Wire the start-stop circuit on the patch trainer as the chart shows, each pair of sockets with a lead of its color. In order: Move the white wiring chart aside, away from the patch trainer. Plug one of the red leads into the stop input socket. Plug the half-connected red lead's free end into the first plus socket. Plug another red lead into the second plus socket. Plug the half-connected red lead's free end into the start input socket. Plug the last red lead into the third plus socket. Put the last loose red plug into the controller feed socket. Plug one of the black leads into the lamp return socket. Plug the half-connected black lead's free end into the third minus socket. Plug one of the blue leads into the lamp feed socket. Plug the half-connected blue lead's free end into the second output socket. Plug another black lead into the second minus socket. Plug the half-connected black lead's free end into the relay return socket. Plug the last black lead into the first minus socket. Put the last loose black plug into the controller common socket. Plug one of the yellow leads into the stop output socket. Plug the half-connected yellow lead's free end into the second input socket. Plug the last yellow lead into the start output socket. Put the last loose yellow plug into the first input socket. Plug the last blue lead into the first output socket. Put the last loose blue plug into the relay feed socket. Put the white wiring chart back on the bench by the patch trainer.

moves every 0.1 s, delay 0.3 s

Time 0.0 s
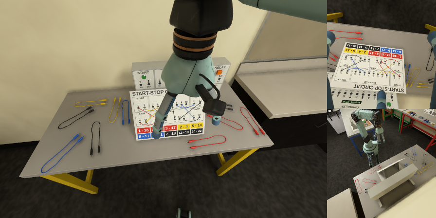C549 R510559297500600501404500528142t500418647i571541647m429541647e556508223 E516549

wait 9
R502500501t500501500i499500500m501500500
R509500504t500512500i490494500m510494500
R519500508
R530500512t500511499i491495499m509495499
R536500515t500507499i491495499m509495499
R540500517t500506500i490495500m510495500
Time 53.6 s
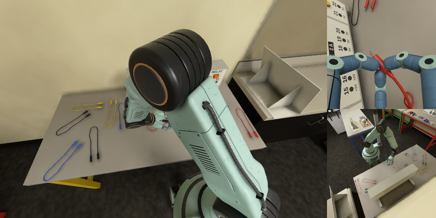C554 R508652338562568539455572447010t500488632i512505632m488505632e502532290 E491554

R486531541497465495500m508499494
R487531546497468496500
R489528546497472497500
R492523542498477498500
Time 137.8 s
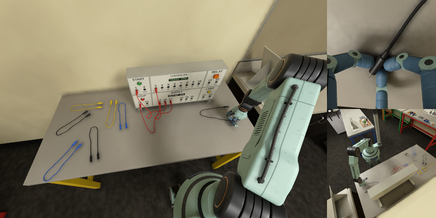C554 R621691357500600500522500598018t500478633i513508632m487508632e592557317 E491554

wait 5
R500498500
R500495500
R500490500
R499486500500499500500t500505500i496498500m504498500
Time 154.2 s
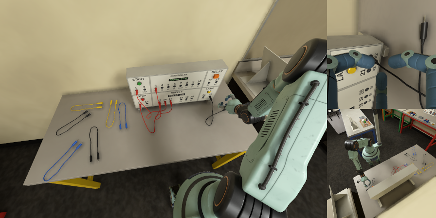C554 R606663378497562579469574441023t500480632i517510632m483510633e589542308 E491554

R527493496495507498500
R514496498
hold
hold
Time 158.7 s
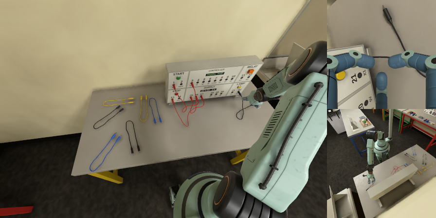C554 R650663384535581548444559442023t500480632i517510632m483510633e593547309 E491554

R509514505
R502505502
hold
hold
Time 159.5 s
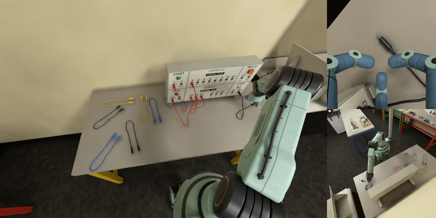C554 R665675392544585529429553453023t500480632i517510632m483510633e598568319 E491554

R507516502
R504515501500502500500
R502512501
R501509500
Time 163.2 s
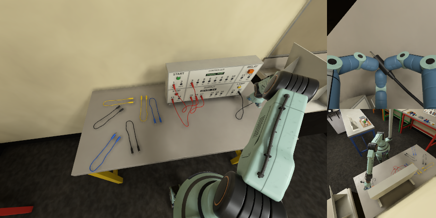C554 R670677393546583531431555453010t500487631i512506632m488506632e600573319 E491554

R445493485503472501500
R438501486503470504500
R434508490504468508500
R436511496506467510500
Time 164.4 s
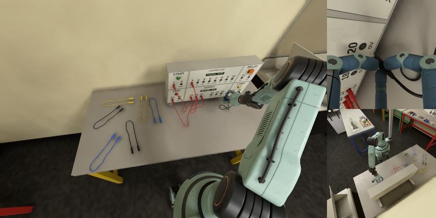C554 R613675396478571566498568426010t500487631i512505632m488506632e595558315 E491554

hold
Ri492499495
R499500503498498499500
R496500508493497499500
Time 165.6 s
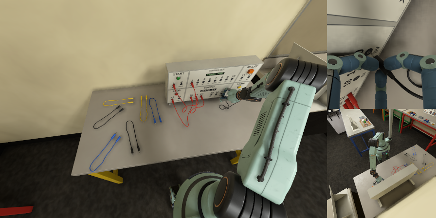C554 R611676401476576560503562422010t500487631i512506632m488506632e594561318 E491554

R499501502515503502500
R500500501517503502500t500501499i495497497m506497497
R500500501518503503500
R500501501518503503500
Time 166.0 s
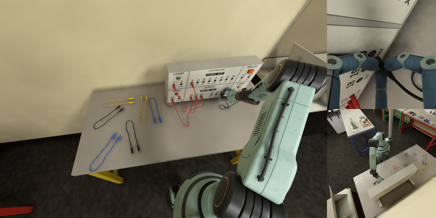C554 R610675403476570568500570428011t500486631i512507631m488506632e594562318 E491554

R500501502514503502500
hold
hold
hold
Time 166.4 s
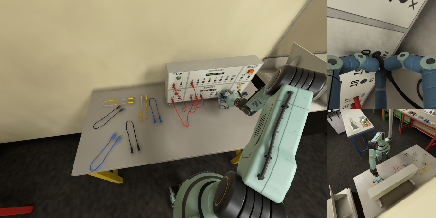C554 R610675403478549584494585448010t500487630i512506631m488505631e598567318 E491554

hold
hold
hold
hold
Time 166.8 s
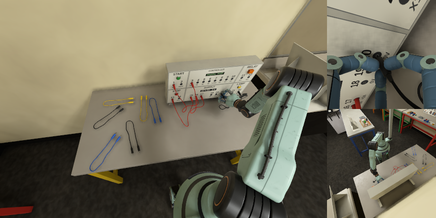C554 R611674403478546586493587451010t500487630i512506631m488505631e598568318 E491554

R499500502t500504498i490496494m510496494
R499500504t500508495i485493489m516493488
R499500507t500508494i483492487m517492486
R498500509t500506496m517493487
R499500505t500503498i487495492m512495491
R499500501t500497503i496499498m504499498
R500500500t500492505i502503501m498503501
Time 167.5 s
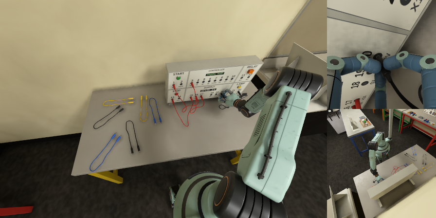C554 R611674404478546586493587451007t500491628i512505631m488505631e598569319 E491554

R500501498i502504502m497504502
R501502491i503504502m497504502
R501503484t500504501i501502501m499501501
R501503487
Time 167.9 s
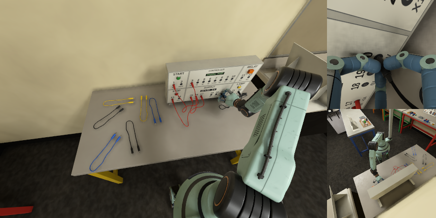C554 R611674405478546586493587451010t500488630i513505631m488506631e598569319 E491554

R500504494t500505500
hold
R500502500t500503497i495497497m505497497
R500501501
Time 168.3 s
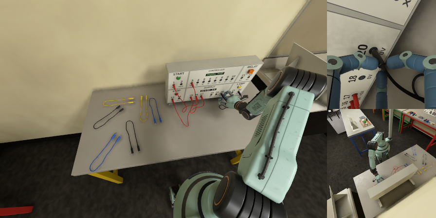C554 R611675400478546586493587451015t500487633i515509633m486509633e599568318 E491554

R500500502t500504497
R499499505
R499498508m501499499
R499498508t500501500m502499499
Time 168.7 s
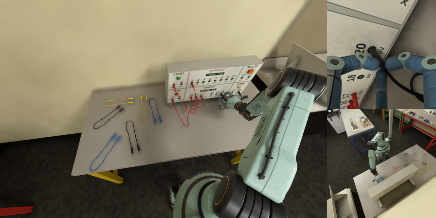C554 R611676400478546586493587451009t500488632i512507631m489507631e600568317 E491554

R499498509t500500501i498499500
R499498510i498498500
R498498510t500501500m502498501
hold
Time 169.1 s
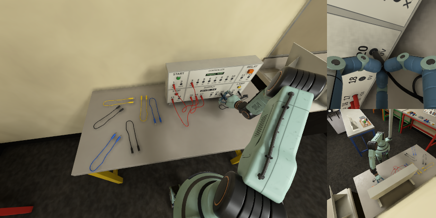C554 R611675401478547586493587451007t500491630i511507630m490507630e599568318 E491554

R497502507
R499502502m503497498
R500500499i496498498m504496497
Rt500502499i495498498m505496497
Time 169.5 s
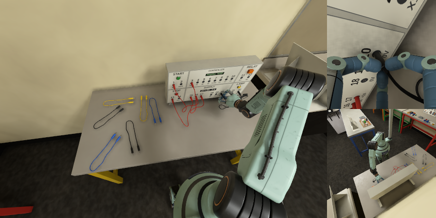C554 R611674403478547586493587451008t500491631i512507631m489508631e598568318 E491554

Rt500503498i495498497m506497496
Ri494497497m507496496
Rt500504497i493497496m507496495
Rt500503498i495498497m506497496
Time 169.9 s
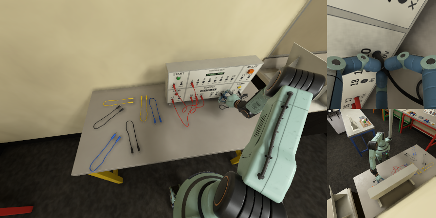C554 R611674402478546586493587451008t500491631i512506631m489507631e599568318 E491554

Rt500501499i498499499m502499499
Rt500499500i501501500m499501500
Rt500496500i503502500m497502500
Rt500496500i504502500m496502500
Ri503502500
Rt500496501i500500501m499500501
Rt500496501i499500501m500500501
Ri499500501m500500501
R501500499
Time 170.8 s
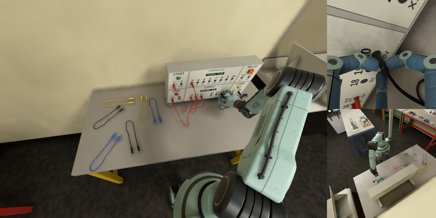C554 R611674403478547586493587451016t500487631i515508631m486509631e599568318 E491554

hold
R501500498
R500500497
R500501495
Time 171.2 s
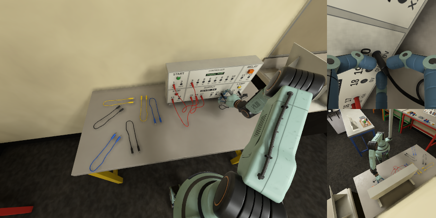C554 R611674402478547586493587451018t500483632i515508632m485509632e599568318 E491554

R500503494t500505500i496498500m504498500
R501504495
R500504497i496498500m504498500
Rt500499500i496498500m504497500
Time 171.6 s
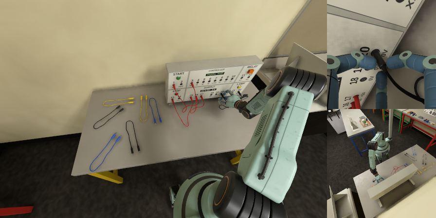C554 R611675401478546586493587451018t500483632i515508632m485509632e599568318 E491554

Rt500499500i496498500m504497500
Ri496498500m504497500
R500499502i496497500m504498500
R500497506t500503499i497498498m504498498
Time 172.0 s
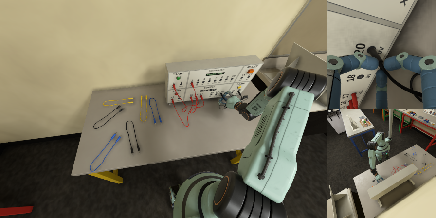C554 R611676400478546586493587451010t500486633i511506633m489506633e600568318 E491554

R499496509t500505497i494497495m506497495
R499497511t500506497i493496495m507496495
R499499511i492496495
R499498511t500505498i492495495m508495495
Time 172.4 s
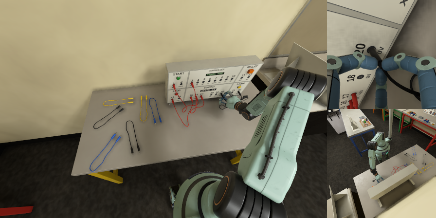C554 R611676400478547586493587451006t500485633i508504633m492505633e600568318 E491554

R498498511i491494495m508494495
R499499511t500505498i491493494m509493495
R500501510
R499502510t500505498i489492494m510491494
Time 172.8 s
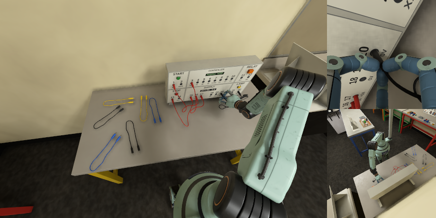C554 R611675402478547586493587451005t500488630i508506631m492507631e599568319 E491554

R497503510t500505497i489491493m511491493
R496501510
R496500510t500506497i487491492m512490492
hold
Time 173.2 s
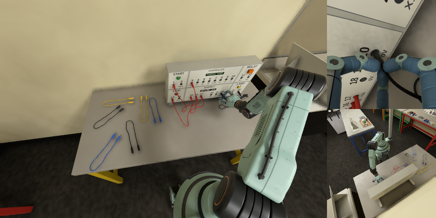C554 R611675402478547586493587451005t500489630i508507631m492507631e599568319 E491554

R498500510t500507496i486490491m514490491
R499500508t500508496i486490490m514489490
R499500506t500508495i485489489m515489489
R499500505
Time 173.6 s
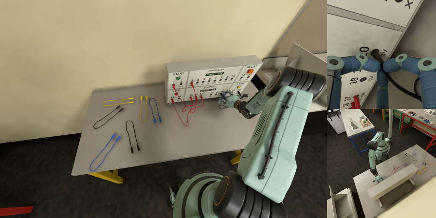C554 R611675402478547586493587451005t500489630i508507631m492507631e599568319 E491554

Rt500509494i484489487m516488487
hold
Rt500511493i483488486m517488486
hold
R499500504t500506496i488492491m511491491
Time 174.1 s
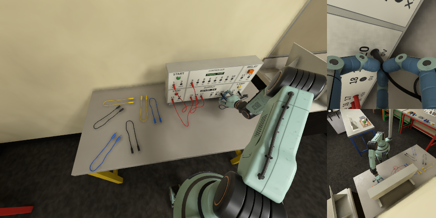C554 R611675401478546586493587451005t500489630i508506631m492507631e599568318 E491554

R500500502t500498500i500498498m500498498
Rt500492502i508503501m492503501
R500499502t500491502i510504501m490504501
R500498499i510505502m490504502
R501498495t500497500i505502501m495502501
R502497493i501501501m499501501
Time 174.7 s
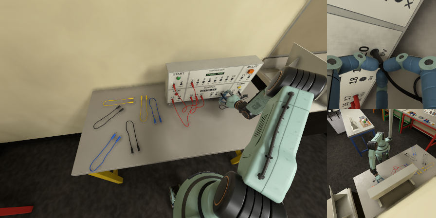C554 R611675401478546586493587451012t500484632i511507631m489507631e599568318 E491554

R502495492t500501500i499500500m501500500
R503492489
R504489487
R503490484496504503500
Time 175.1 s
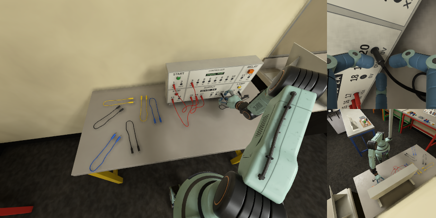C554 R611674399478546586493587451025t500479632i518510633m482510633e600567317 E491554

R500491481491510507500
R495491471486515511500
R490489460482520513500
R483489451479524515500
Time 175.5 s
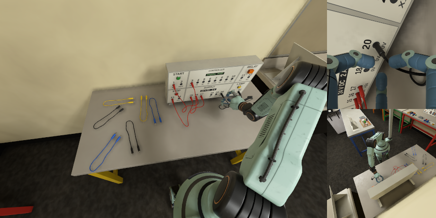C554 R613670393480549585488585448024t500480633i517510633m483510633e600561314 E491554

R476489445477526516500
R468490443477528515500
R461490443477529514500
R454491446477529513500
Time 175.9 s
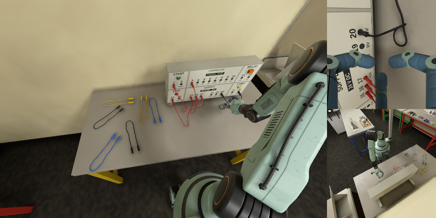C554 R608666374493568573454563437024t500480633i517510633m483510633e592544307 E491554

R447492450477529512500
R440493457477528509500
R435494464479527506500
R433496474481525503500
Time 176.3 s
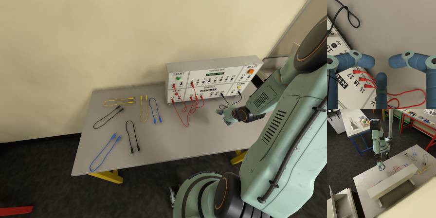C554 R591662350503588548419531450024t500480633i517510633m483510633e576526298 E491554

R432499482483523500500
R429502490485522498500
R426501497487524496500
R427501507489526495500
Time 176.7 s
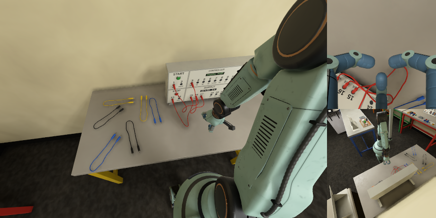C554 R564659336510598518403513479024t500480633i517510633m483510633e555518291 E491554

R427503515491528495500
R430505521494530495500
R430507527495532494500
R434509532495534494500
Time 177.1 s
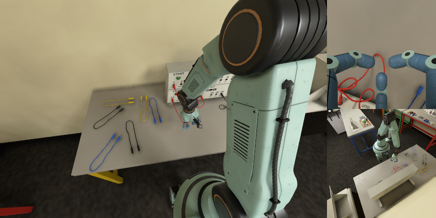C554 R534659335519598496403520513024t500480633i517510633m483510633e537521296 E491554

R436511537496536494500
R441515540496538495500
R447518540496538495500
R459520535496534495500
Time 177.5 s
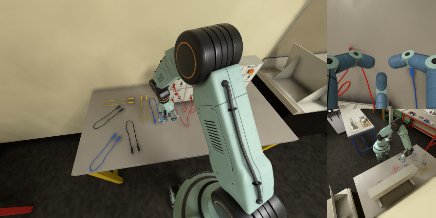C554 R506662347523595478422531555024t500480633i517510633m483510633e521536307 E491554

R470521527495529496500
R483520516495522497500
R492517507496515497500
R497510503498508499500
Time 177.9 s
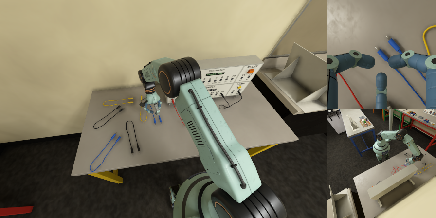C554 R486669362515591462463541583024t500480633i517510633m483510633e511562320 E491554

R499504501499503500500
hold
hold
R503510492500496500500
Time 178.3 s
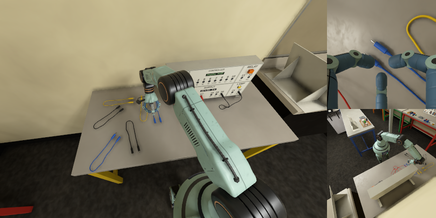C554 R482675365510588454481547586024t500480633i517510633m483510633e510577326 E491554

R505520485500492500500
R505523485500491501500
R504521489501491501500
R503517493501491500500
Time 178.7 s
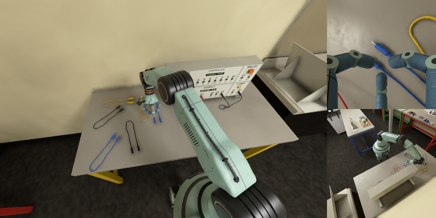C554 R483678362512588454478547585024t500480633i517510633m483510633e509577325 E491554

R501515496500491500500
R500513498500494500500
R500509499
R500505500500504500500
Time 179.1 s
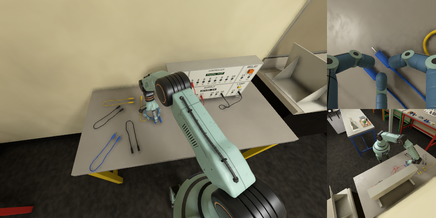C554 R485686358518588457466547582024t500480633i517510633m483510633e507578325 E491554

R500502500500510500500
R500501500500512500500
R500501500500511500500
R500502499500507500500
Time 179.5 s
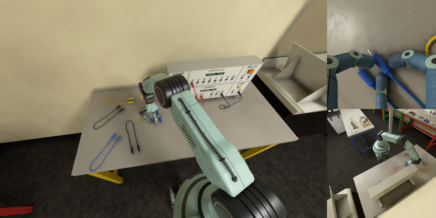C554 R485690358517588456467547582023t500480633i517510632m483510632e506581325 E491554

R500504499
Rm499501502
hold
Ri501502502
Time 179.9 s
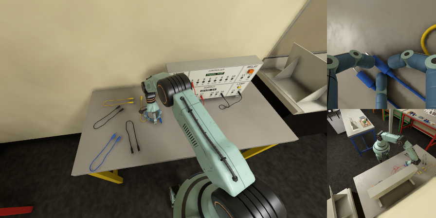C554 R484690358511589455478546586022t500480633i517509632m483509632e508580326 E491554

hold
hold
Rm498502503
R500504499499501500500t500505500i496499502m503499502
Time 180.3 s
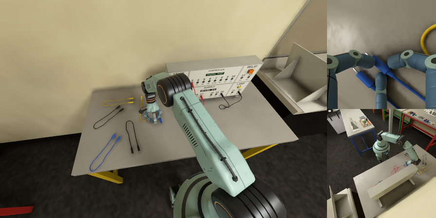C554 R484690358511589455478546586022t500480633i517509632m484509632e508580326 E491554

Ri496499501m504499501
Rt500505500i496498501m504499501
Rt500504500i495498500m505498500
Ri495498500m500501500
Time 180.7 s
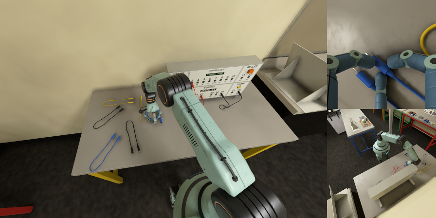C554 R484690358511589455478547586019t500482632i515508632m485508632e508580326 E491554

Ri497499500m500501500
Rt500500499i498499498m503499498
Rt500502499i495497496m506497497
hold
